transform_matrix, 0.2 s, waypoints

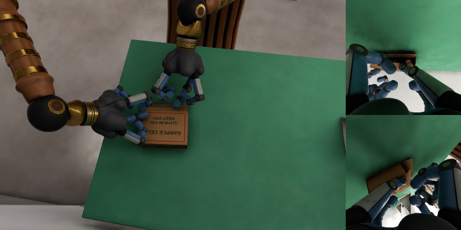R 586 -142 58, -37 55 -75, -42 62 66, 13, tips 0 2 177, 34 0 133, 0 35 132, -34 0 132. L 529 -43 44, 70 -5 -71, -49 69 -53, 8, tips 0 -6 175, 35 0 132, 0 -34 132, -34 0 132. Base. Camera 833 14 708, -37 -9 -93, -15 99 -3
right matrix: -0.826 -0.422 -0.374 0.586 -0.564 0.620 0.546 -0.142 0.001 0.662 -0.750 0.058; gripper: 0.013; thumb: 0.000 0.002 0.177; index: 0.034 0.000 0.133; middle: 0.000 0.035 0.132; ring: -0.034 0.000 0.132
left matrix: -0.515 -0.495 0.700 0.529 -0.726 0.686 -0.048 -0.043 -0.457 -0.533 -0.712 0.044; gripper: 0.008; thumb: 0.000 -0.006 0.175; index: 0.035 0.000 0.132; middle: 0.000 -0.034 0.132; ring: -0.034 0.000 0.132
base: 0.000 0.000 0.000

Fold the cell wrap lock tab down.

right matrix: -0.826 -0.422 -0.374 0.585 -0.564 0.622 0.543 -0.141 0.003 0.659 -0.752 0.051; gripper: 0.031; thumb: 0.000 -0.017 0.186; index: 0.034 0.000 0.132; ring: -0.034 0.000 0.133
left matrix: -0.517 -0.496 0.698 0.536 -0.725 0.687 -0.049 -0.044 -0.455 -0.531 -0.715 0.035; gripper: 0.018; thumb: 0.000 0.004 0.181
